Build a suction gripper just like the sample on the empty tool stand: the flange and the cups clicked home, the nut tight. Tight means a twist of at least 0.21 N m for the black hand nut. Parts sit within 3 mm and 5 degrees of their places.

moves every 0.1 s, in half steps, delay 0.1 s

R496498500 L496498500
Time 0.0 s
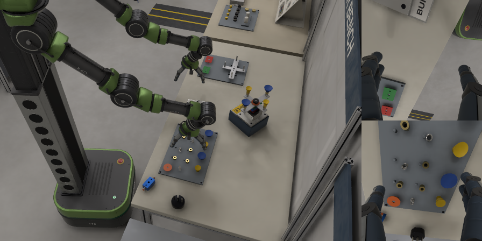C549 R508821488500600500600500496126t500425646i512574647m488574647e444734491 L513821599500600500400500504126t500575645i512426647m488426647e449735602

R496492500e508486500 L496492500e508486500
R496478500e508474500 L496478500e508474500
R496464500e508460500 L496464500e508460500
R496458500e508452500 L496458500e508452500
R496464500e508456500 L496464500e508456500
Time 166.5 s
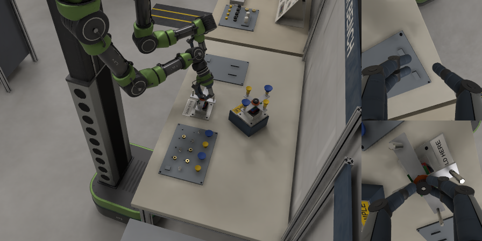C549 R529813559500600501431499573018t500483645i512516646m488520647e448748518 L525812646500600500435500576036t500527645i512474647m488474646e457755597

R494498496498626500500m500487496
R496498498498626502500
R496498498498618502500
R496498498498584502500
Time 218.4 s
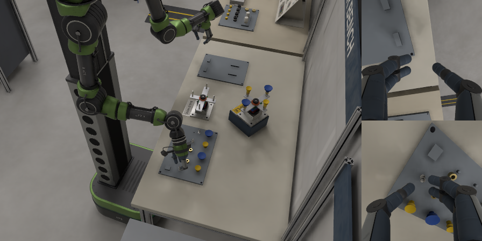C549 R498827468500600499460501592023t500479645i512519647m488519647e408754498 L534812675499600500418499557036t500527645i512474647m488474646e479752612

R498526498
R498526500
R496526500
R498522500
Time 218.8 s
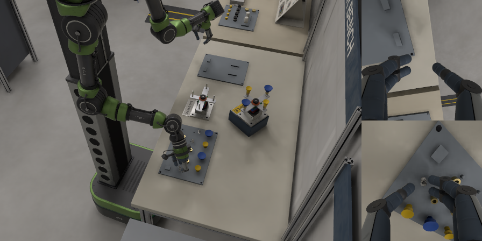C549 R499832467500600500455500589023t500479645i512519647m488519647e408754499 L534812675499600500418499557036t500527645i512474647m488474646e479752612

R498518500
R498514500
hold
hold
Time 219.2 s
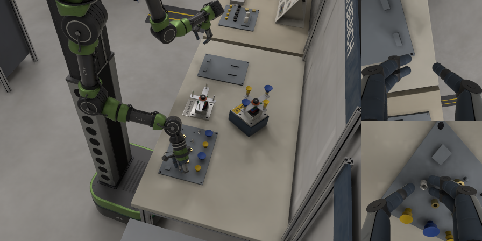C549 R499835467500600500455500589023t500479645i512519647m488519647e409754498 L534812675500600500418499557036t500527645i512474647m488474646e479752612

R498502498
hold
Rt500505500i500495500m500495500
hold
Rt500505500i500495500m500495500
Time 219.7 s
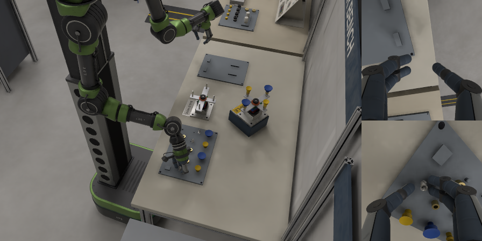C549 R499835467500600500455500589022t500480645i512519647m488518647e409754498 L534812675499600500418499557036t500527645i512474647m488474646e479752612

Rt500505500i500495500m500495500
Rt500505500i500495500m500495500
Rt500503499i500498499m500497499
Rt500502500i500498500m500498500
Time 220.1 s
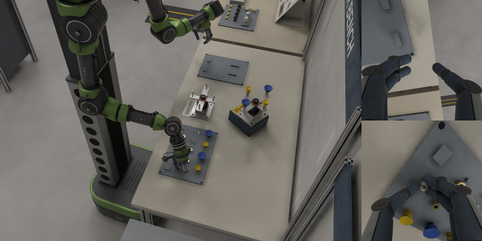C549 R499835467500600500455500589009t500487646i512512647m488512647e409754498 L534812675499600500418499557036t500527645i512474647m488474646e479752612

Rt500503499i500497499m500497499
Rt500501500i500499500m500499500
Rt500502499i500498499m500498499
Rt500505498i500496499m500496499
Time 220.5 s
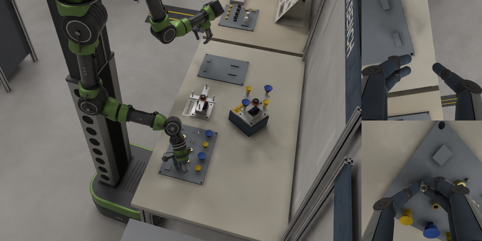C549 R499835467500600500455500589004t500489645i512510646m488510646e409754498 L534812675499600500418499557036t500527645i512474647m488474646e479752612

Rt500506497i500496498m500495498
hold
Rt500503499i500498499
R498496500i500499500
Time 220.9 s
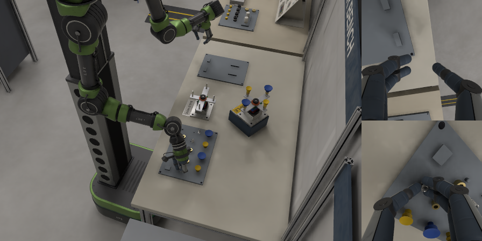C549 R499835467500600500455500589000t500491644i512508645m488509646e409754498 L534812675499600500418499557036t500527645i512474647m488474646e479752612

R498476502500498500500t500503499m500496499
R500452508500496500500m500497499
R507428530500494500500
R516414556500490498500
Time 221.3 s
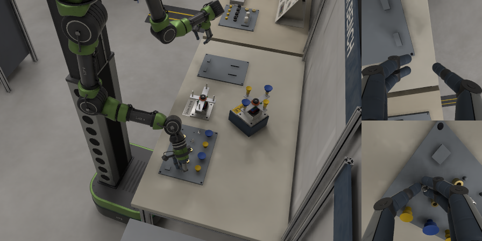C549 R499832468500600500454500589000t500491644i512508645m488509646e409754499 L534812675499600500418499557036t500527645i512474647m488474646e479752612

R526412583500488500500t500502500
R531418601500486500500t500502499
R535430613500486500500t500503499i500498499m500496498
R539438621502486500500
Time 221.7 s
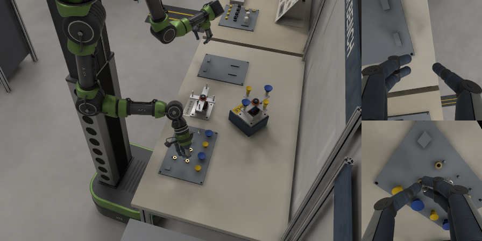C549 R502819479500600499449501586001t500491644i512508645m488509646e407754497 L533812675500600500418499557036t500527645i512474647m488474646e479752612

R541444625502486500500
R541448627502486500500i500499500
R540452629502486500500m500496499
R540454631502486500500
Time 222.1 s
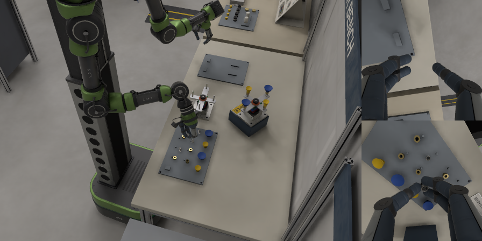C549 R509809498501600499442501582000t500491644i512508645m488509646e414755495 L534812675499600500418499557036t500527645i512474647m488474646e479752612

R540458631502486502500
R540460631502486500500
R540464631502486500500m500497499
R540466633502486500500t500502500i500499500
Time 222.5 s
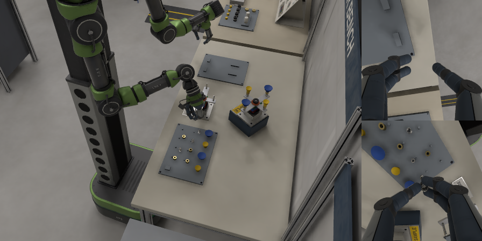C549 R516803519500600499436501577000t500491644i512508646m488509646e426755499 L534812675499600500418499557036t500527645i512474647m488474646e479752612

R540468633502486500500t500501500i500499500m500498499
R540472633502486500500i500499500
R542476633502486500500t500501500i500501500
R542480633502486500500t500500499m500499500
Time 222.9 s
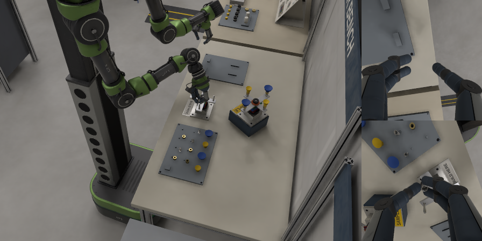C549 R524797543500600499430501571001t500491645i512508646m488509646e441752510 L534812675499600500418499557036t500527645i512474647m488474646e479752612

R540486633502486500500t500499500
R538494629502486500500
R535506617500488500500t500501500m500498499
R529518601500490500500t500503500i500499500m500497499
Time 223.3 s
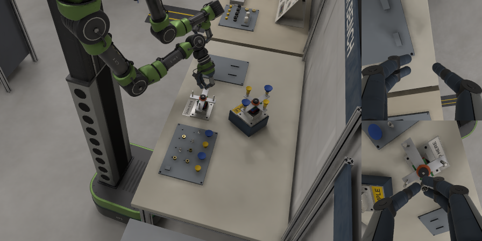C549 R530795562500600500425500566003t500490645i512509646m488509647e450747520 L534812675499600500418499557036t500527645i512474647m488474646e479752612

R522528575502492498500t500503499
R513536548502494498500
R505532524502496498500
R500526508t500501500m500498500
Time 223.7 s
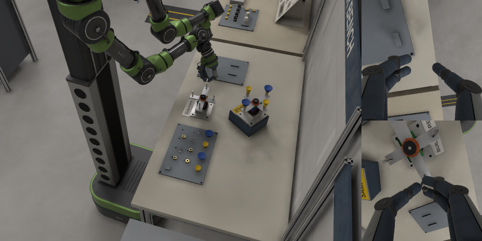C549 R535799576500600499422500562001t500491645i512509646m488509647e457741529 L534812675499600500418499557036t500527645i512474647m488474646e479752612

R498514502i500499500m500499500
Rt500500501
hold
hold
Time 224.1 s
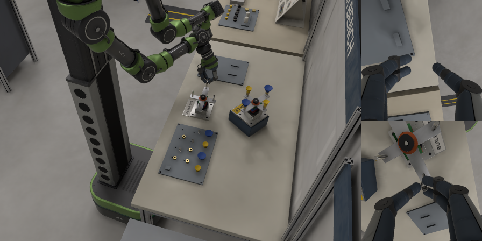C549 R535803578500600500421500561002t500490645i512509646m488509647e457741530 L534812675499600500418499557036t500527645i512474647m488474646e479752612

hold
R498500498i500501500
R496502498t500500499
R496504498
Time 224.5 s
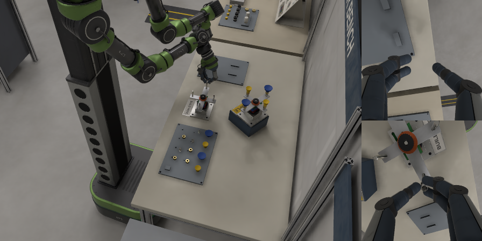C549 R535803578500600500421500561002t500490646i512509646m488509647e457741530 L534812675499600500418499557036t500527645i512474647m488474646e479752612

R496508498
R496514498t500501500i500499500
R498520498
R498528500
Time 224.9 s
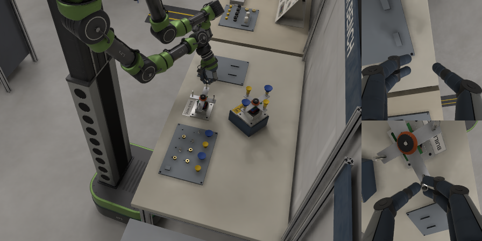C549 R535805578500600500421500561003t500490645i512510647m488509647e457741530 L534812675499600500418499557036t500527645i512474647m488474646e479752612

R498534500
R496536498
R496532498
R496524498
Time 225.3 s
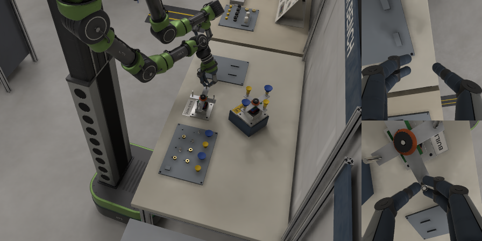C549 R535810578500600500421500561002t500490646i512510647m488509647e458740531 L534812675499600500418499557036t500527645i512474647m488474646e479752612

R498516500
Rt500498500i500501500m500502500
Rt500494500i500505500m500506500
Rt500492500i500508500m500509500
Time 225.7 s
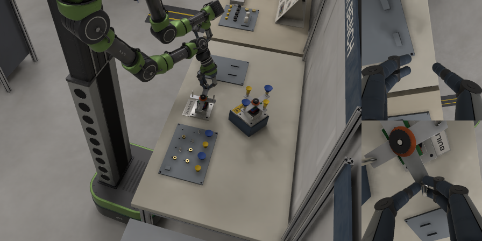C549 R535813578500600500421500562004t500489646i512510647m488509647e458740531 L534812675499600500418499557036t500527645i512474647m488474646e479752612

Rt500493500i500508500m500508500
Ri500505500
Ri500502500
hold
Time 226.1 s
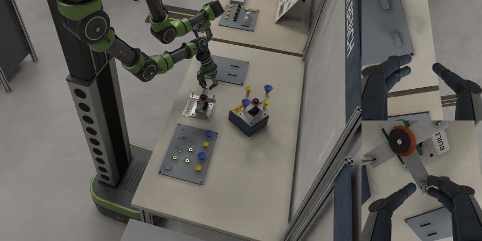C549 R535813578500600500421500561019t500482646i512518647m488517647e459740531 L534812675499600500418499557036t500527645i512474647m488474646e479752612

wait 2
R496474498
R496448496t500498500i500501500m500501500
R496412492500508500500
R494392482500518500500t500499500m500501500
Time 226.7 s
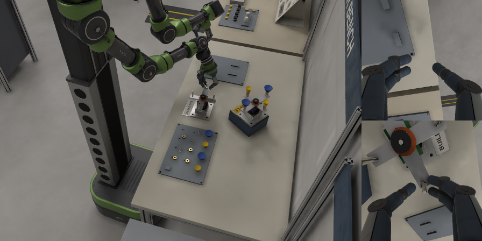C549 R535810578500600500421500561021t500481646i512518647m488518647e458740531 L534812675499600500418499557036t500527645i512474647m488474646e479752612

R489384458500530500500i500501500
R482388431500538502500
R477404405500544502500
R473420387500546502500
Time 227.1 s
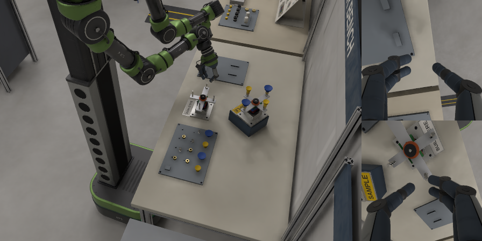C549 R534793573501600500430500571023t500479646i512519647m488519647e456742528 L534812675499600500418499557036t500527645i512474647m488474646e479752612

R471440373498546502500
R470458365498546502500
R468482361498548502500
R468508363498548500500
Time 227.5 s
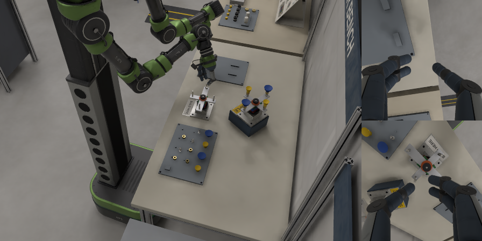C549 R530782554500600501450500586023t500479646i512519647m488519647e453746520 L534812675499600500418499557036t500527645i512474647m488474646e479752612

R470540371498548500500
R471568383498546500500
R477596403500546500500
R480614423500546500500
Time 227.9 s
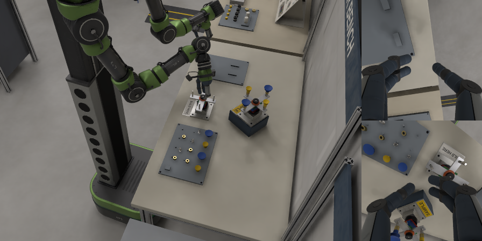C549 R526786533500600500474500597023t500479646i512519647m488519647e447750510 L534812675500600500418499557036t500527645i512474647m488474646e479752612

R485628446500546500500
R489632462498546500500
R493626476498542500500
R494612484500538500500
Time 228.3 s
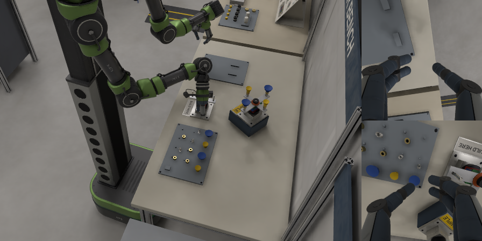C549 R523806523500600500499500600023t500479646i512519647m488519647e444752506 L534812675500600500418499557036t500527645i512474647m488474646e479752612

R494592490500530500500
R494574494500524500500
R496552496
R498536498500510498500
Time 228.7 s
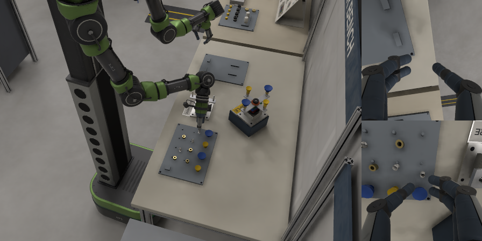C549 R523822521499600500518500598023t500479646i512519647m488519647e447751507 L534812675499600500418499557036t500527645i512474647m488474646e479752612

R498520498
hold
hold
hold
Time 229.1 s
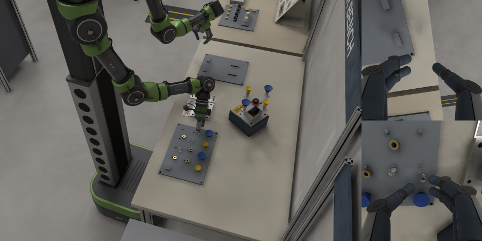C549 R523827521500600500522500597023t500479646i512519647m488519647e449750507 L534812675499600500418499557036t500527645i512474647m488474646e479752612

R496506500
R496512500
R496520500
R498522498
R498526498
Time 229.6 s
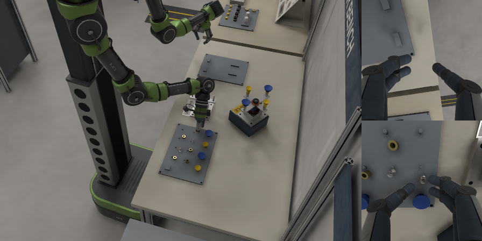C549 R523829521500600500522500597023t500479646i512519647m488519647e449750507 L534812675499600500418499557036t500527645i512474647m488474646e479752612

R498526498
R498522500
R498518500
R498512500
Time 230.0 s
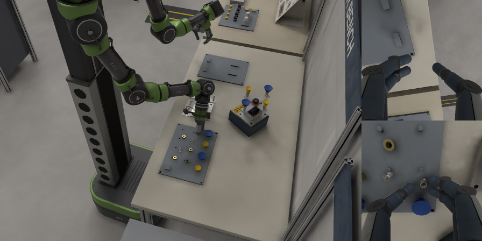C549 R523833521500600500522500597023t500479646i512519647m488519647e450750508 L534812675499600500418499557036t500527645i512474647m488474646e479752612

R496508498
R496504498
hold
hold
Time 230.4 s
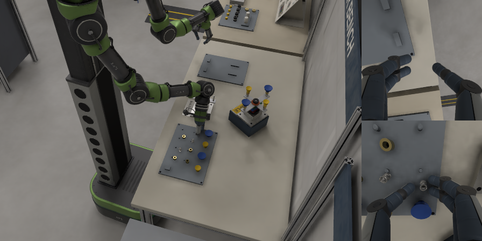C549 R523835521500600500522500597023t500479646i512519647m488519647e451749508 L534812675499600500418499557036t500527645i512474647m488474646e479752612

Rt500505500i500495500m500495500
hold
Rt500505500i500494500m500494500
Rt500505500i500494500m500494500
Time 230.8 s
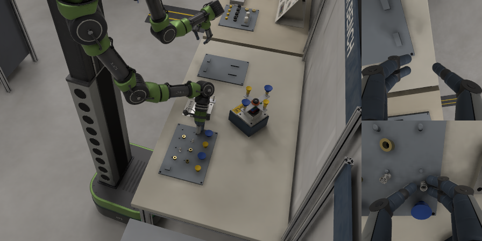C549 R523835521500600500522500597015t500483646i512516647m488515647e451749508 L534812675499600500418499557036t500527645i512474647m488474646e479752612

Rt500502499i500498499m500498499
Rt500505498i500496498m500496498
Rt500501500i500499500m500498500
Rt500504499i500497499m500497499
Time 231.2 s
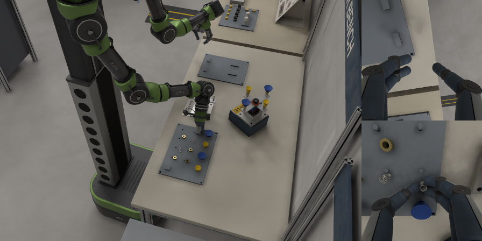C549 R523835521500600500522500597006t500488644i512511646m488511646e451749508 L534812675499600500418499557036t500527645i512474647m488474646e479752612

Rt500506498i500495499m500495499
Rt500507497i500494498m500494498
hold
Rt500505498
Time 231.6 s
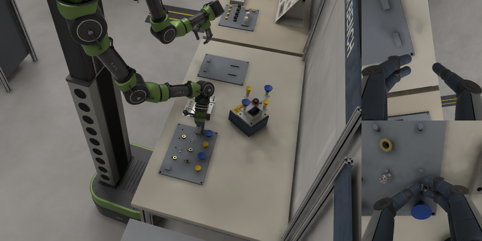C549 R523835521500600500522500597000t500491644i512508645m488509646e451749508 L534812675499600500418499557036t500527645i512474647m488474646e479752612

hold
hold
R498476500500494500500
R498452500500488500500i500496499
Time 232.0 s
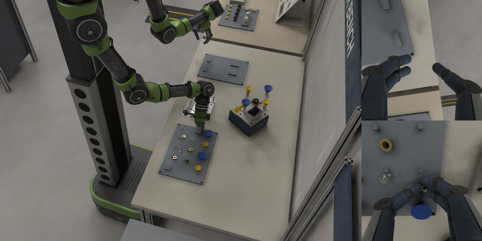C549 R523835521500600500522500597000t500492643i512508645m488508646e451749508 L534812675499600500418499557036t500527645i512474647m488474646e479752612

R500420504500476500500
R502402508500466500500
R508390516500458500500
R513388526500454500500
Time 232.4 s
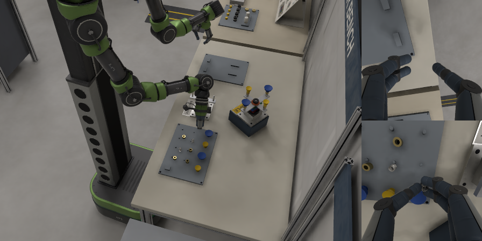C549 R523823522500600500509500600000t500492643i512507645m488509646e447751507 L534812675499600500418499557036t500527645i512474647m488474646e479752612

R521394541500452500500
R530404557500450500500
R540420571500452500500t500504499i500497499
R546436583500452500500
